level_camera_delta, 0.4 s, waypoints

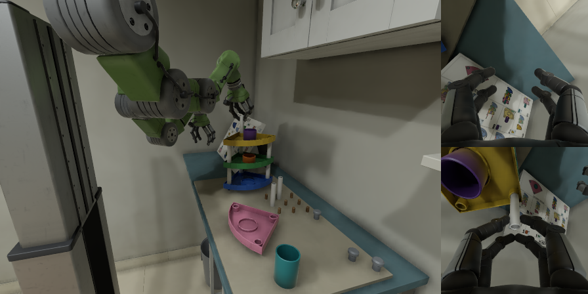R 107 158 994, 31 88 37, -77 0 64, 14, tips 18 -14 146, 18 16 146, -18 7 144, -18 -7 144. L -91 310 1130, 11 98 17, -84 0 55, 66, tips 18 41 147, 18 -41 147, -18 -41 147, -18 41 147. Base. Camera 478, 0 29 96, 100 0 0

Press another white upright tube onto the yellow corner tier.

R501500500500500500516t500491500i500508500m500512502r500488501 L500500500t500500500i500500500m500500500r500500500 B500500500
